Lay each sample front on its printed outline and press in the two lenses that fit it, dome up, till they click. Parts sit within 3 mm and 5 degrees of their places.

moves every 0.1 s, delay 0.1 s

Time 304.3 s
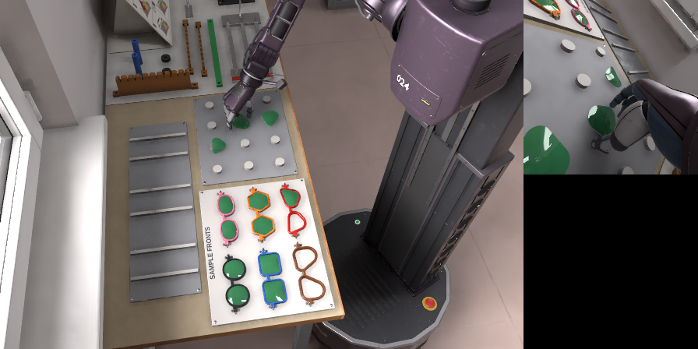C555 R487774494498600499426498433036t512506604i512572605m506537562r492534555l482532550e536680541

hold
Rt500506500i500495500
hold
Rt500505500i500495500
Rt500504500i500495500
Rt500504500i500495500
Rt501502500i501497500
Rm500500498r500500498l500501499
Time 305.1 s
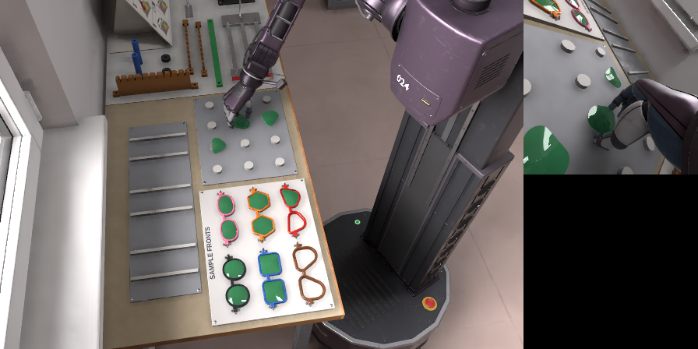C555 R487774494498600499426498433028t512511605i512566605m506537562r492534555l482532550e536680541

Rt500503500
Rt500504500i500497500m500500498r500500498l500501498
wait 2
R501498499
R501496499
R501493499i500496499m500500499r500500499
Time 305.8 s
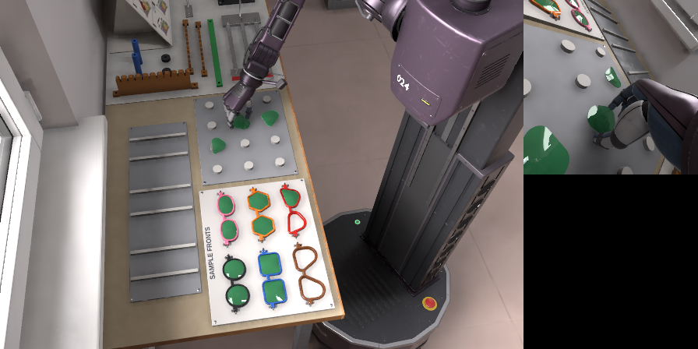C555 R487774494498600499426498433028t513511605i512566606m506537560r492534553l482534547e536680542

R500491497
R501491493
R503491489
R506492483
R508494476500499500500
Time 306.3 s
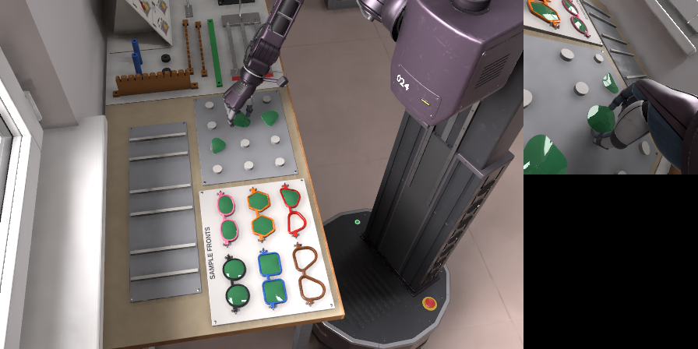C555 R488770492498600499426498433028t513511605i512566605m506537559r492534552l482534547e537677543

R512497466500497500500
R515499457500496500500
R516499453500495500500
R515499452500495500500
R515499451500495500500
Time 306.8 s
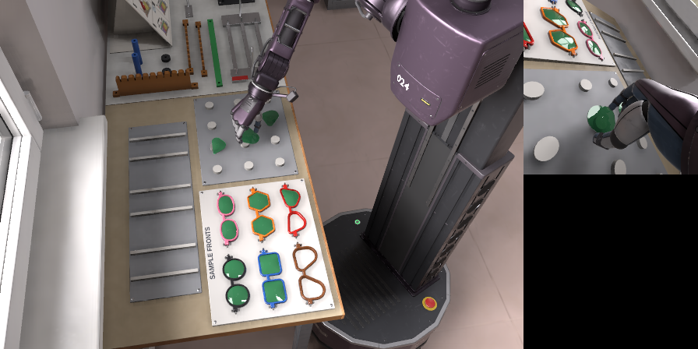C555 R495768472498600499430498428028t513511605i512566605m506537559r492534552l482534547e538689538

R515499451499495500500
R516500451499494500500
R516500451500494500500
R515499452500495499500
R515498451500495499500
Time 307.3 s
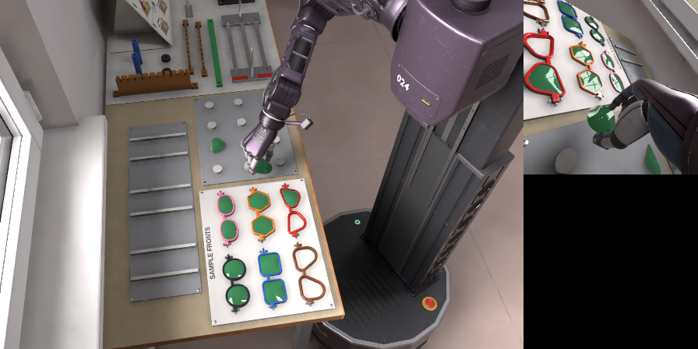C555 R503768450498600499437498423028t513511605i512566605m506537559r492534552l482534547e539703529

R516499453500494500500
R517500452500494500500e499526466
R517500454500495500500
R517498453499495500500
R517498453499495500500
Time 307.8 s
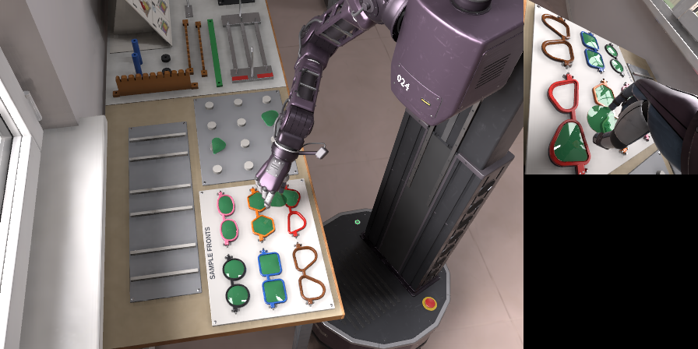C555 R512768423498600499445498416028t513511605i512566605m506537559r492534552l482534547e540720508

R516500451500495500500
R516501451500495500500
R516502452500494500500
R516502453500494500500
R515501452500495500500
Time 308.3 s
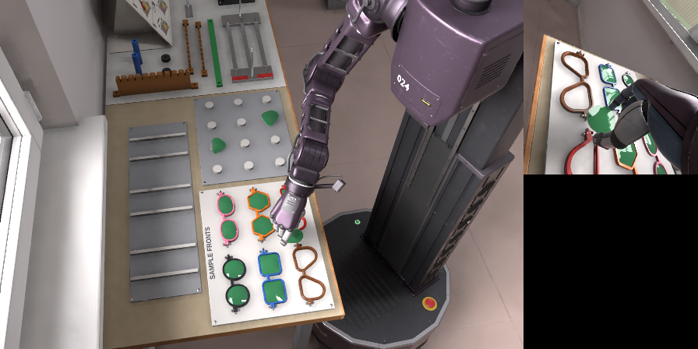C555 R521768399499600499454498411028t513511605i512566605m506537559r492534552l482534547e541728485

R514500454500495500500
R513501459499496500500
R511504468499497500500
R509506476
R507506482
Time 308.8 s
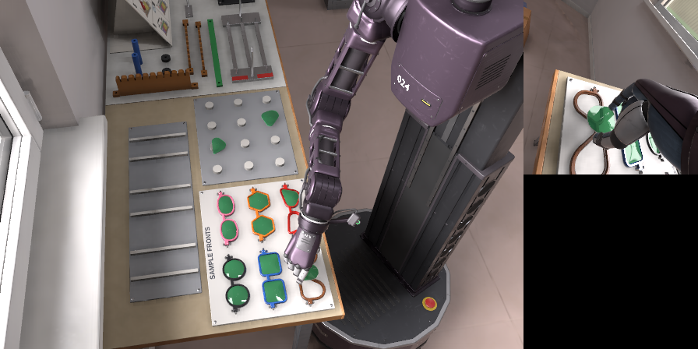C555 R528769378499600498460498408028t513511605i512566605m506537559r492534552l482534547e544730467

R504504486
R502503490
R501502493
hold
hold
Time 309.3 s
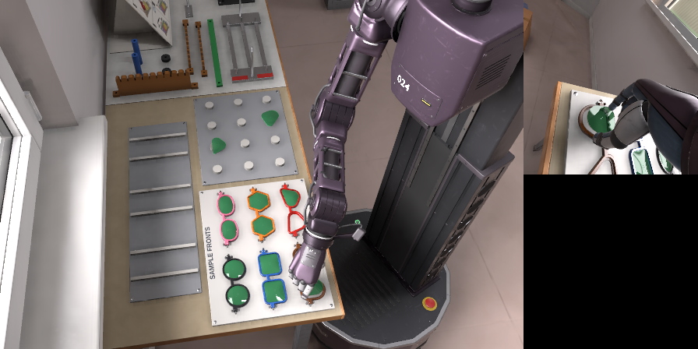C555 R530771373499600498460498408028t513511605i512566605m506537559r492534552l482534547e545729462

hold
hold
hold
R501500500
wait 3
R502501500
R503502500501499499500
R502502500
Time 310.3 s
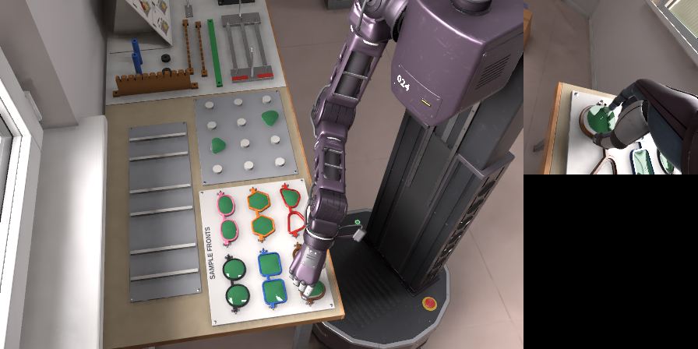C555 R530772373499600499460498408028t513511605i512566605m506537559r492534552l482534547e545729463

R501502500
hold
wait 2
R499500499
R498500498e495499499
hold
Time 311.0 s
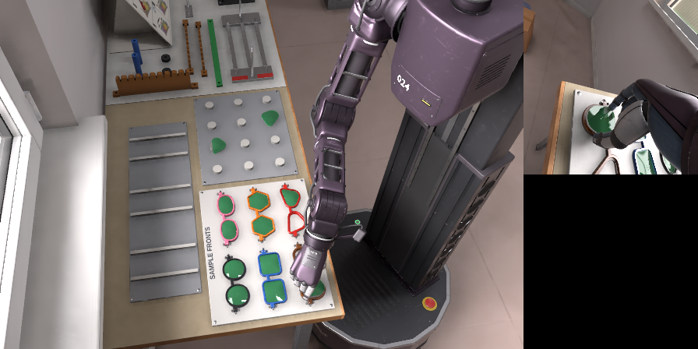C555 R530772373500600499461499408028t513511605i512566605m506537559r492534552l482534547e545729463

R500500499
hold
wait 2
R502500500
hold
hold
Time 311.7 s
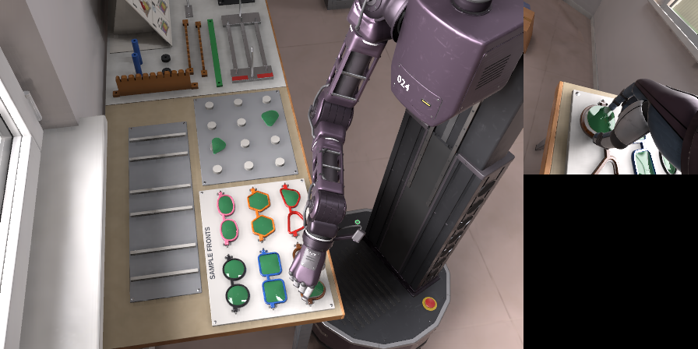C555 R530772373500600499461499408028t513511605i512566605m506537559r492534552l482534547e544729462

hold
Rt499502500i500498500
Rt500499500i500499500
Rt500498500i500502500
Rt500497500i500503500
hold
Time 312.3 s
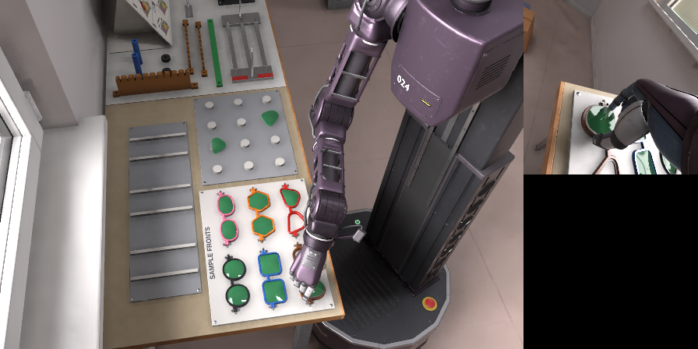C555 R530772373500600499461499408029t512510605i512566605m506537559r492534552l482534547e544729463

Rt500499500i500502500m500500501r500500501l500500501
Rm500500502r500500502
Rt500501500m500500502l500499502
Rm500500502r500500502
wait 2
R502497500
R502495500
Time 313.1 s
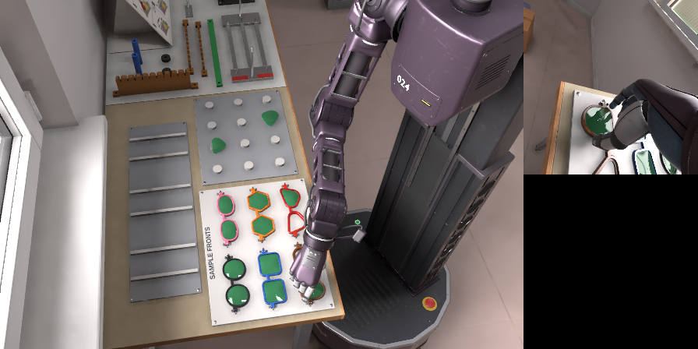C555 R530772373500600499461499408032t512509605i512569605m506536562r492534555l482533549e544729463

R502496500
Rl500500501
hold
hold
Rt500504500i500495501
hold
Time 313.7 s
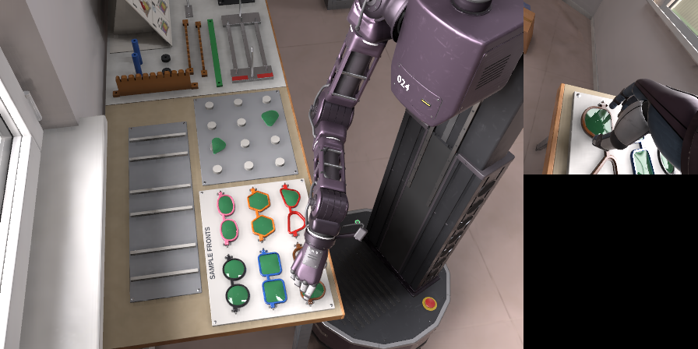C555 R531771373500600499461499408032t512509605i512569605m506536562r492534555l482533550e544729463

Rt500504500i500495500
Rt500504500i500493500
Rt500504500i500493500
Rt500504500i500493500
Rt500505500i501492500
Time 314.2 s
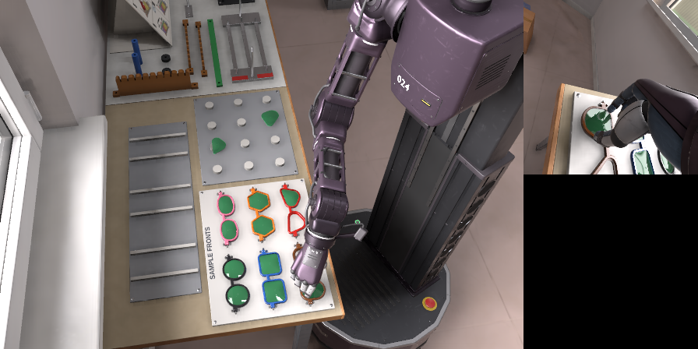C555 R531771373500600499461499408021t513515605i512560606m506536562r492534555l482533550e544729463

Rt500505500i501493500
Rt500505500i501493500
Rt500506500i501494500
Rt500506500
Rt500506500
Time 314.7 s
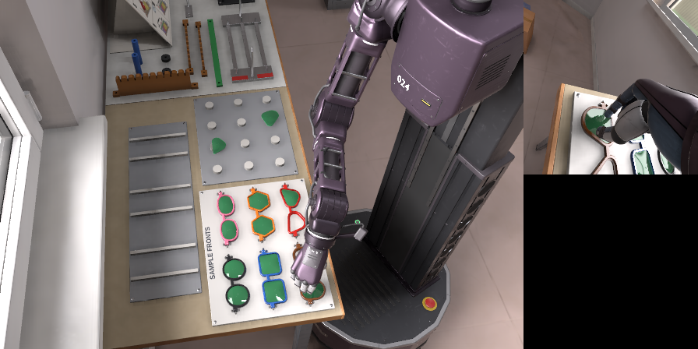C555 R531771373500600499461499408009t513522605i513550606m506536562r492534555l482533550e544729463

Rt500506500
R501502500t500502499i500498499
R501505500t500504500i500500499
R500506499t500503500
R500506499
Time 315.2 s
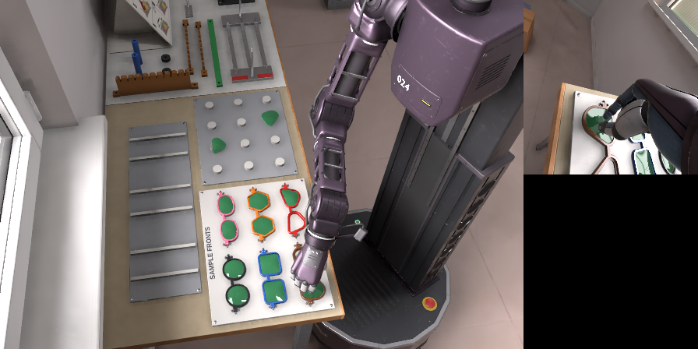C555 R531772373500600499461499408000t513529605i514546605m506536562r492534555l482533550e544729463

R500508499
Rt500503499
hold
Rt501503499
R499506499
Rt501504499
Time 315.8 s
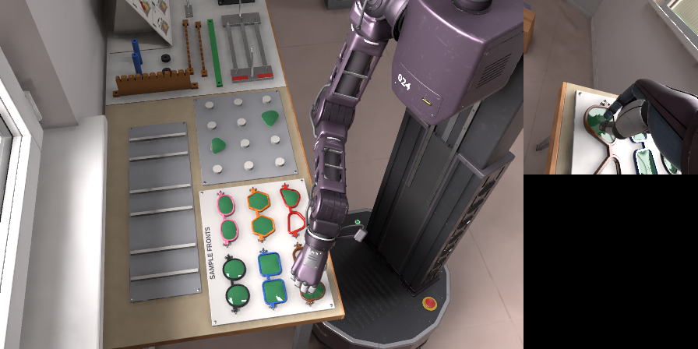C555 R531772373500600499461499408000t512530605i514547605m506537562r492534555l482533550e544729462

R500505499
Rt501505499
hold
hold
Rt502505499
R499506499
hold
Rt502506499
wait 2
R500502499t502501499i499504500
R500497499t502500499
R499494498t502499499
R499492499t500497500
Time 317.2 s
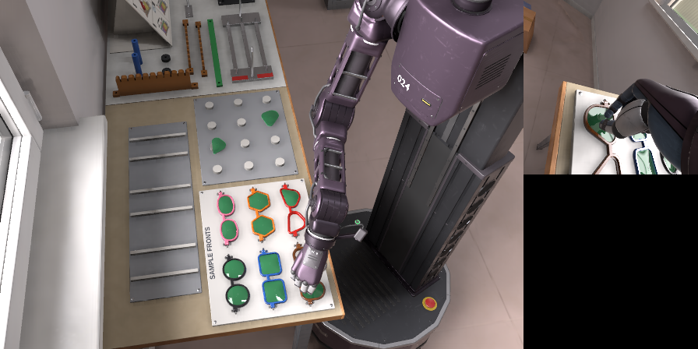C555 R531772373500600499461499408000t514532604i513550605m506537562r492534555l482533550e544729463

R500494500t499497501
hold
Rt499498500
Rt499499500
hold
Re493499502
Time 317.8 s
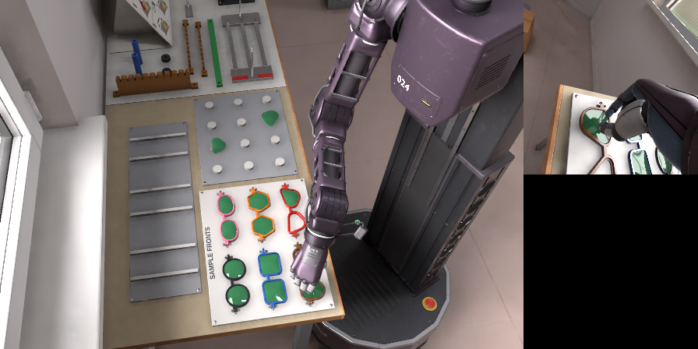C555 R531770373500600499461499408004t513528604i513551605m506537562r492534555l482533550e544729463

Re483495502
Re475492502
Re473490501
R499499503t500488500i500513500e477492504
R498497509t500476500i499524500
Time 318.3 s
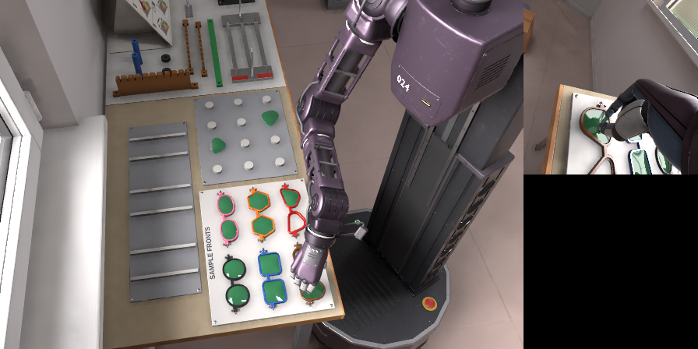C555 R530770373499600499461499408005t513527605i513552605m506537562r492534555l482533550e535727463

R498496517t500475500i500525500
R498495524
R496495533500499500500
R494496542500498500500
R492498547500498500500e489489548
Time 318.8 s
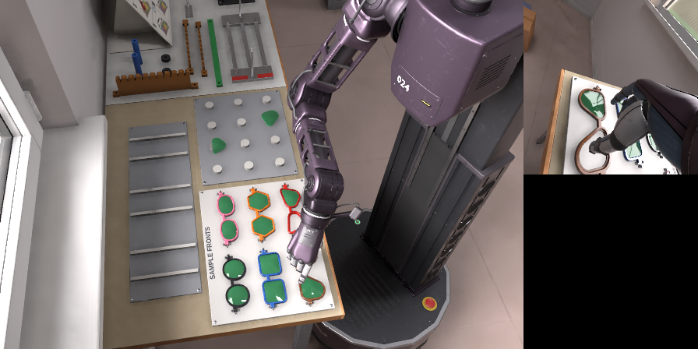C555 R528767388500600498462498408045t512500605i513579605m506537562r492534555l482533550e529725478

R492499549500498500500
R493500547500497500500
R494500547
R494500548501498500500
R494500550501497500500
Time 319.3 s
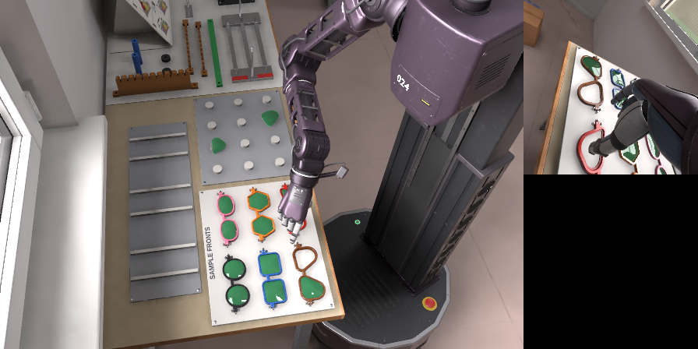C555 R524767413499600498466498406046t513500605i513579605m506537562r492534555l482533550e525716503

R493500550500497500500
R494501550500498500500
R494501550500498500500
R495501549500497500500
R494500549
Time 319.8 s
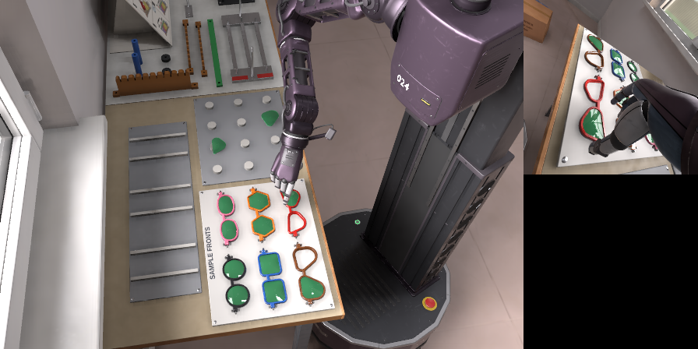C555 R520767437499600498470498405046t513500605i513579605m506537562r492534555l482533550e524701521

R493499548501498500500
R493499548501497500500
R493500549
R494500546500498500500
R494501540500498500500
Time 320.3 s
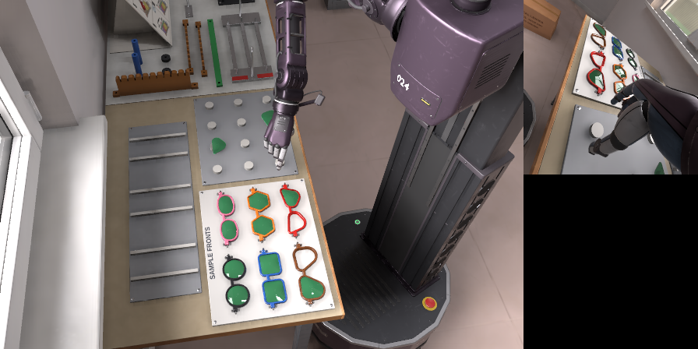C555 R516766462499600498473498404046t513500605i513579605m506537562r492534555l482533550e523680535

R493501536500498500500e501476508
R494500529
R497500522501499500500
R498500518501499500500
R498501517
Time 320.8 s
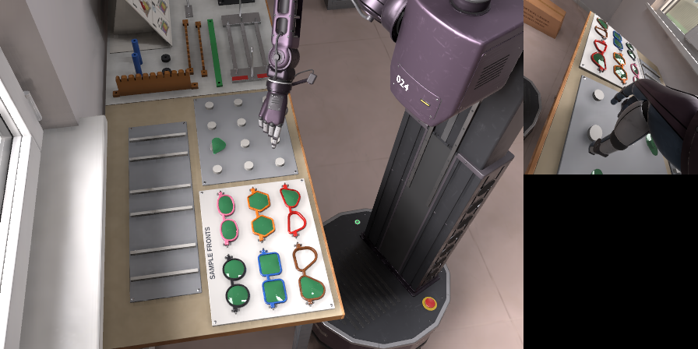C555 R513766478499600498476498403046t513500605i513579605m506537562r492534555l482533550e525669539

R497500516499499501500
R496500517e531508512
R496502524500499500500e550519514
R497506532e557525512
R498508531502500500500e546523506
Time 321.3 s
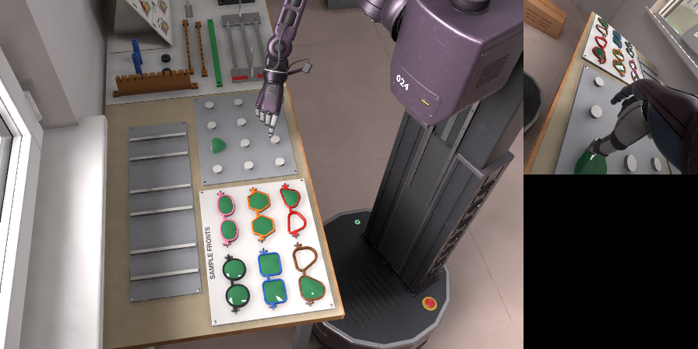C555 R510767490499600497478497402046t513500605i513579605m506537562r492534555l482533550e544674546

R498507521
R498506514501500500500
R498505509
R498503504
hold
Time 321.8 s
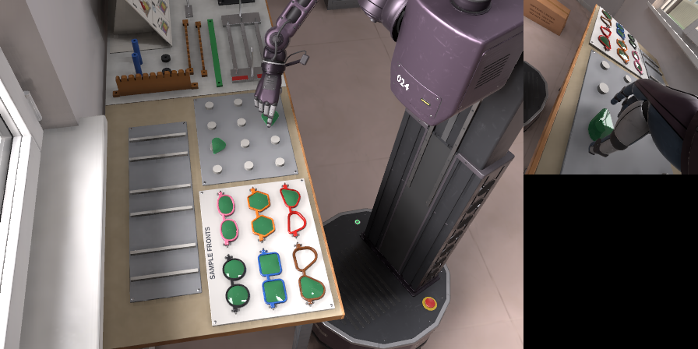C555 R509770498499600498478498402046t513500605i513579605m506537562r492534555l482533550e552679546

hold
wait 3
R499500498
hold
hold
hold
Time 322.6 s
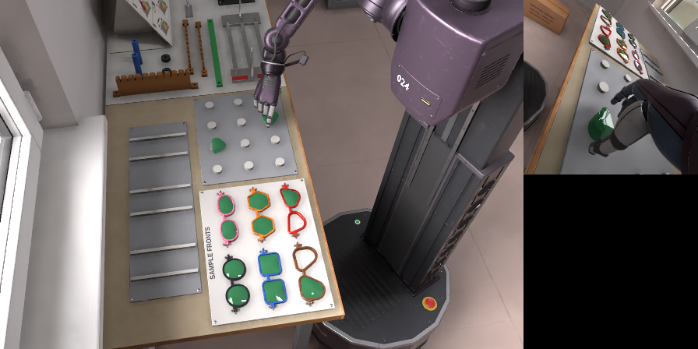C555 R509770498499600498478498402046t513500605i513579605m506537562r492534555l482533550e551679546

R500502499
R500504499
R500506498
R499506498
R499506498
R499505498
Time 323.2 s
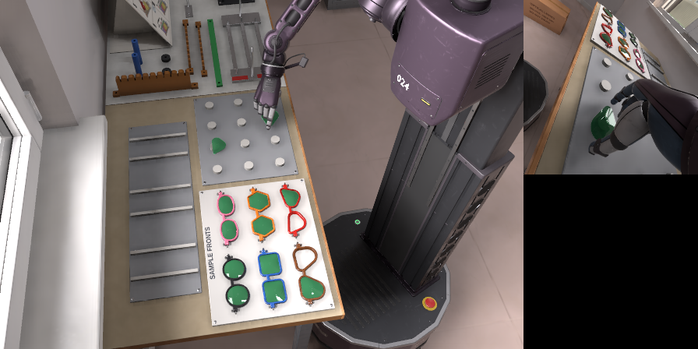C555 R509773498499600498478498402046t513500605i513579605m506537562r492534555l482533550e551682545

R499504498
R499503498
hold
hold
R500499500
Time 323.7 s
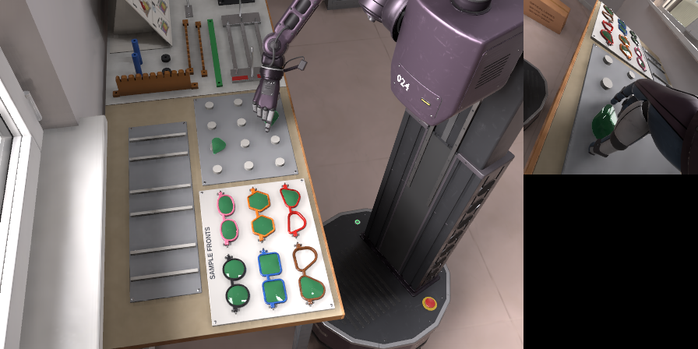C555 R509775498499600498478498402046t512499605i513579605m506537562r492534555l482533550e551683545

R501498500
hold
hold
hold
R500499499
R501498499
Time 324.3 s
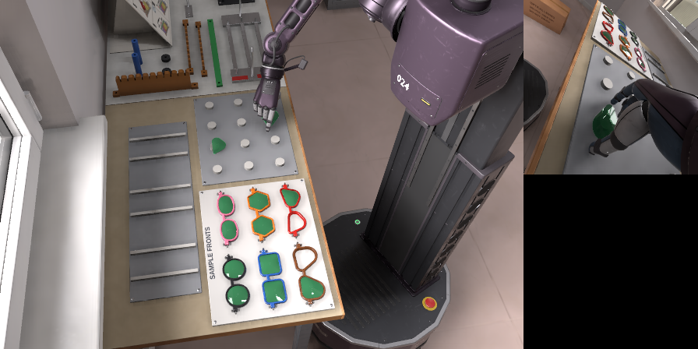C555 R509774498499600498478498402046t512500605i513579605m506537562r492534555l482533550e551682545

hold
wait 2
Rt500504500i499494500
hold
Ri500494500
Rt500503500i500494500
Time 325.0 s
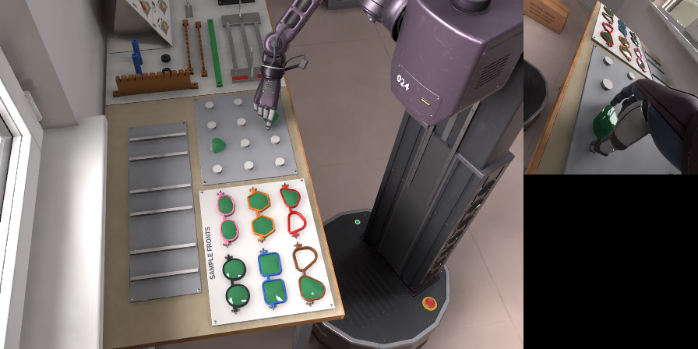C555 R509774498499600498478498402041t512502605i512574605m506537562r492534555l482533550e551682545

Rt500503500i500494500
Rt501500500i500498500
Rt501502500i501497500m500500499r500500499l501500498
Rt500504500m500500498r500500498
hold
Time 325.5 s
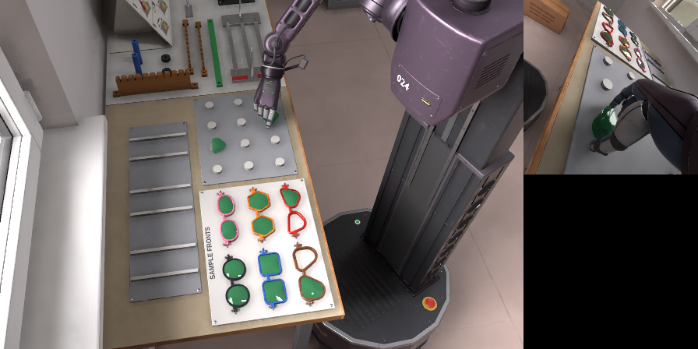C555 R509774498499600498478498402038t513503605i513571605m506537561r492534555l482533549e551682545

Ri500496500m500500498r500500498l500501498
hold
hold
R500497498e502500500
R500494498
R500493498
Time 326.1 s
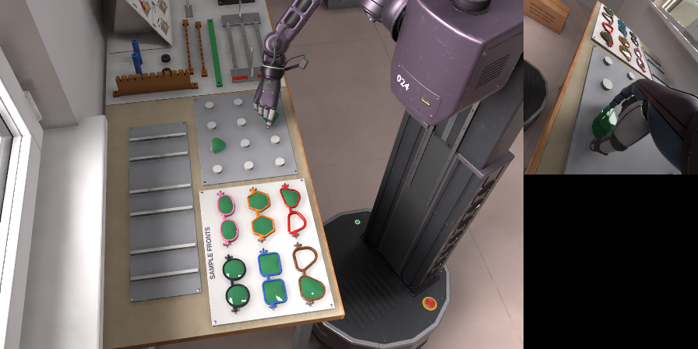C555 R509773498499600498478498402038t513503604i513571605m506537559r492534552l482534547e551682545

R500492497
R500492493
R502492488
R503493481
R504494476
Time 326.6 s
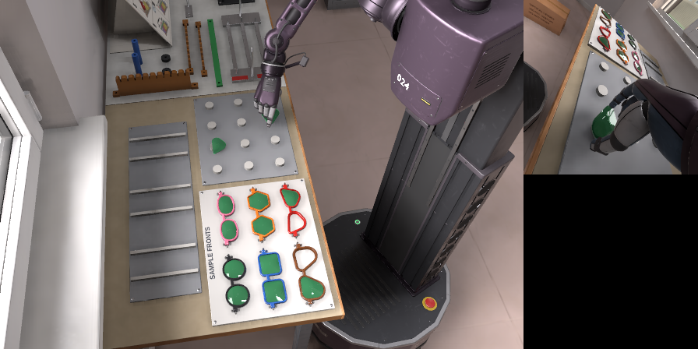C555 R510769495499600498478498402038t513503604i513571605m506537559r492534552l482534547e548677546

R503496476500501500500
R503498479
R503499480500502500500
R503499480
R504499479499501500500
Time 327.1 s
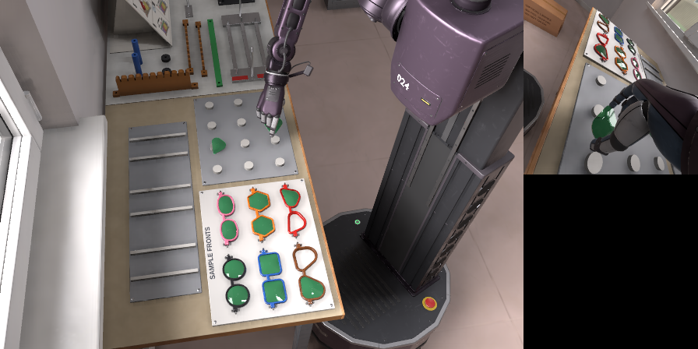C555 R512768484499600498476498403038t513503604i513571605m506537559r492534552l482534547e530670542

R503499480499502500500
R503499479500503500500
R505500477501503500500
R505500474501502500500
R505500470500502500500
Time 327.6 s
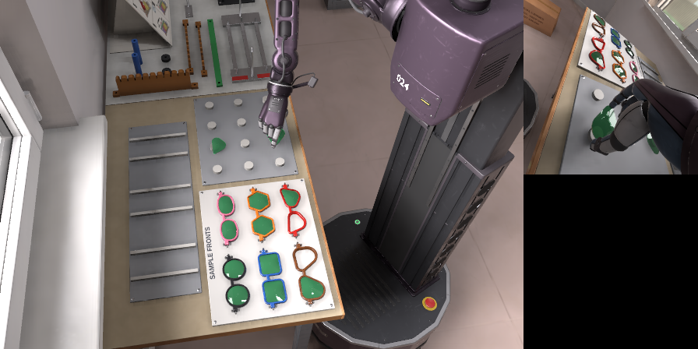C555 R513768474498600498472498404038t513503604i513570605m506537559r492534552l482534547e521671536

R507500461500503500500
R508500454500504500500
R509498451500505499500
R509497451500505500500
R509498450500505500500
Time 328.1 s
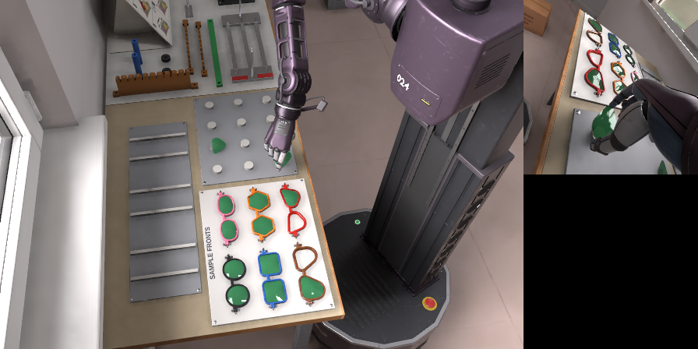C555 R517767453499600498465498406038t513503604i513570605m506537559r492534552l482534547e520687529

R509500449500505500500
R508500449500505500500
R507500450500505500500
R508501451499504500500
R509502451499505501500
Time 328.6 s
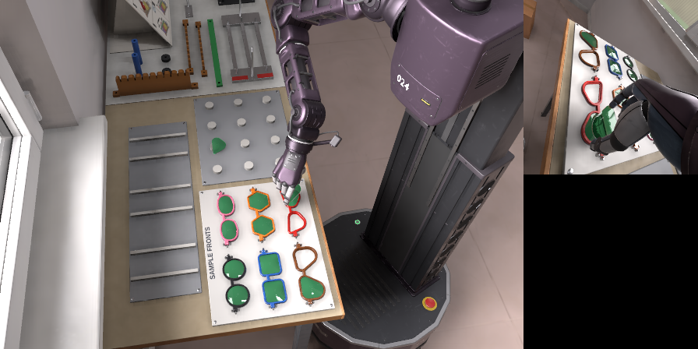C555 R522767427499600498457498410038t513503604i513570605m506537559r492534552l482534547e522708512

R509501451500505501500
R508500452500505500500
R508500455500504500500
R507501459500504500500e506517460
R506504468
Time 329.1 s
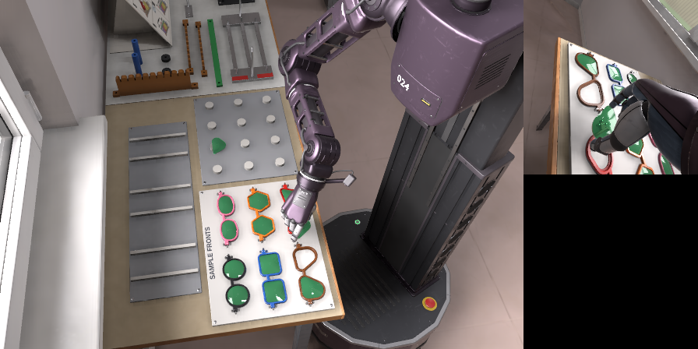C555 R527768403499600498450498413038t513503604i513570605m506537559r492534552l482534547e527721489

R504505475
R503505482
R502504486
R502504490
R502503493
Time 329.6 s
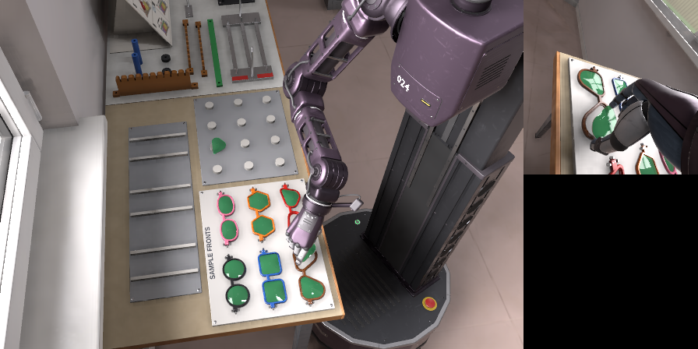C555 R528770392499600498449498414038t513503604i513570605m506537559r492534552l482534547e529724480

R501501496
hold
hold
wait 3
R502501500
hold
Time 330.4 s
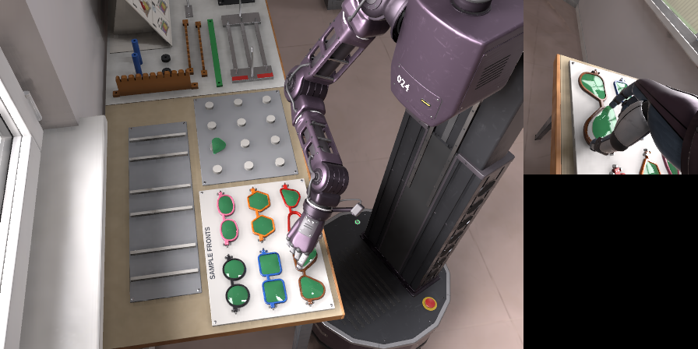C555 R528771391499600498449498414038t513503604i513570605m506537559r492534552l482534547e529724479

hold
hold
R499501499500501501500
R499502498500502501500
R499502498
R500502498
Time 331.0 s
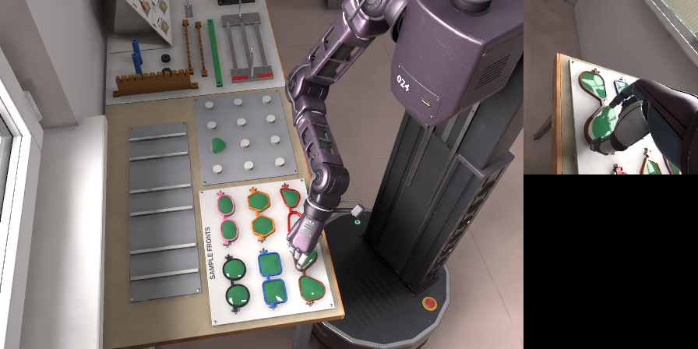C555 R528772391498600498448497415038t513503604i513570605m506537559r492534552l482534547e530725479

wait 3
R501500500
hold
hold
R501500499
hold
hold
Rt500502500i500498500
Rt499500500i500499500
Rt500498500i500502500
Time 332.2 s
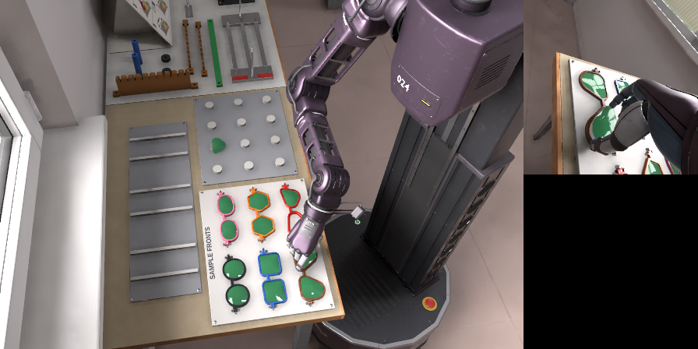C555 R528772391498600498447497415038t513503604i512570605m506537559r492534552l482534547e530725479

Rt500496500i500505500
Rt500496500
Rt500499500i500506500m500500501r500500501l500500501
Rt500501500m500500502r500500502
Ri500502500m500500502l500499502
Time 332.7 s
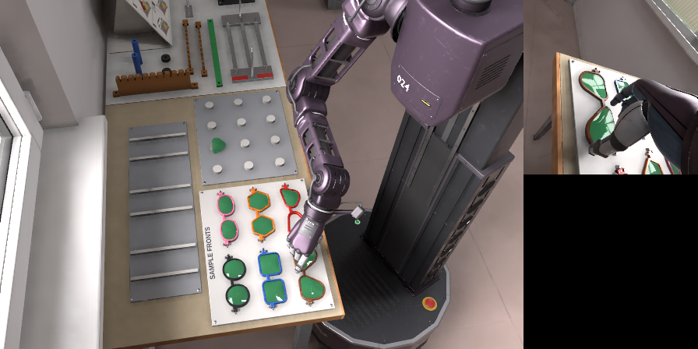C555 R528772391498600498447497415045t512499604i512577605m506537560r492534553l482534548e530725479

Rm499500502r500500502l500499502
hold
Rm500500501
hold
hold
R499499502
R497497505
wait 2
